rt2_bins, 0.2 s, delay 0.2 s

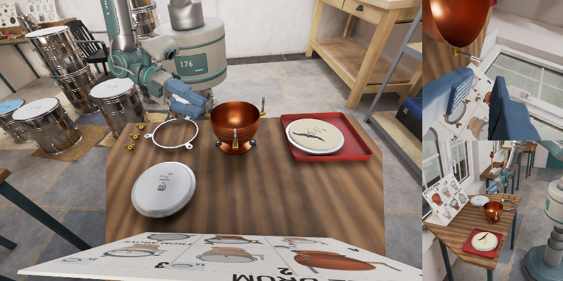R 630 60 210, 50 81 -32, 17 27 95, 25. Base. Camera 1077 107 476, -75 -5 -66, 2 99 -10

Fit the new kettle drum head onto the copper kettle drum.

0 128 104 97 127 129 147 185 128 128 128
